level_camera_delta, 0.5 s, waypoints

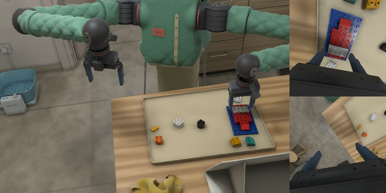R -207 803 958, 0 100 0, 97 0 -25, 110. L 315 1013 992, 0 100 0, -100 0 -5, 74. Camera 1067, -5 68 73, 100 8 0

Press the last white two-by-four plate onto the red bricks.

R500500500 L505469549500433500500
